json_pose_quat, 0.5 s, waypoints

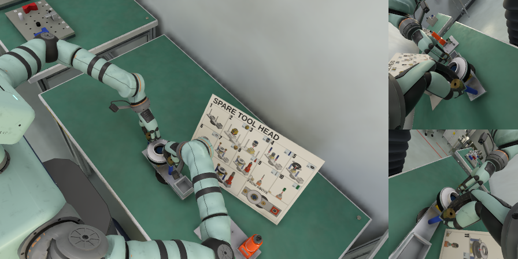R 424 -62 136, 0 -1 -100, 3 100 -1, 20, tips 12 23 105, 20 55 105, 6 55 105. L 422 62 135, 0 1 -100, -11 99 1, 19, tips 13 -23 105, 20 -55 105, 4 -55 105. Base. Camera 88 -429 1080, 42 36 -83, 75 -65 10
{"right": {"position": [0.424, -0.062, 0.136], "rotation": [0.001, 0.015, 1.000, -0.004], "gripper": 0.020, "thumb": [0.012, 0.023, 0.105], "index": [0.020, 0.055, 0.105], "middle": [0.006, 0.055, 0.105]}, "left": {"position": [0.422, 0.062, 0.135], "rotation": [0.000, 0.053, -0.999, -0.006], "gripper": 0.019, "thumb": [0.013, -0.023, 0.105], "index": [0.020, -0.055, 0.105], "middle": [0.004, -0.055, 0.105]}, "base": [0.000, 0.000, 0.000]}

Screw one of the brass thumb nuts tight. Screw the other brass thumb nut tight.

{"right": {"position": [0.424, -0.063, 0.135], "rotation": [-0.001, 0.463, 0.886, 0.000], "gripper": 0.004, "thumb": [0.014, 0.034, 0.102], "index": [0.019, 0.049, 0.103], "middle": [0.005, 0.050, 0.103]}, "left": {"position": [0.422, 0.061, 0.135], "rotation": [0.001, -0.439, -0.899, 0.001], "gripper": 0.004, "thumb": [0.013, -0.035, 0.102], "index": [0.019, -0.051, 0.105], "middle": [0.005, -0.051, 0.104]}}
